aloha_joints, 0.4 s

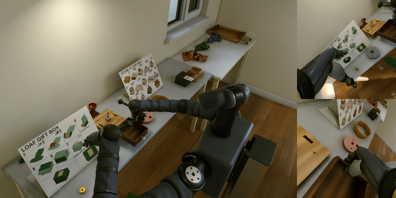R joints 61 20 -63 79 35 -112 124, 604 -159 886, 4 18 -98, 18 -97 -17, 0, tips 15 37 124, 21 53 125, 3 52 124, -13 50 121, -28 50 109. L joints 109 76 -85 126 -96 79 -138, 455 285 1136, 0 0 -100, -99 17 0, 96, tips 15 12 123, 21 -106 124, 4 -106 125, -13 -107 122, -28 -104 102. Torso joints 703. Base. Camera -63 745 1954, 42 -67 -61, -81 -58 7
[1.907, 1.332, -1.475, 2.203, -1.676, 1.375, -2.409, 1.00, 0.015, 0.012, 0.123, 0.021, -0.106, 0.124, 0.004, -0.106, 0.125, -0.013, -0.107, 0.122, -0.028, -0.104, 0.102, 1.060, 0.351, -1.102, 1.380, 0.609, -1.952, 2.173, 0.00, 0.015, 0.037, 0.124, 0.021, 0.053, 0.125, 0.003, 0.052, 0.124, -0.013, 0.050, 0.121, -0.028, 0.050, 0.109, 0.703, 0.000, 0.000, 0.000]

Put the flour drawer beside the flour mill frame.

[1.907, 1.332, -1.475, 2.204, -1.676, 1.375, -2.408, 1.00, 0.015, 0.012, 0.123, 0.021, -0.106, 0.124, 0.004, -0.106, 0.125, -0.013, -0.107, 0.122, -0.028, -0.104, 0.102, 1.028, 0.294, -1.114, 1.300, 0.571, -1.911, 2.217, 0.00, 0.017, 0.071, 0.106, 0.019, 0.030, 0.113, 0.005, 0.045, 0.121, -0.012, 0.046, 0.120, -0.028, 0.050, 0.109, 0.703, 0.000, 0.000, 0.000]
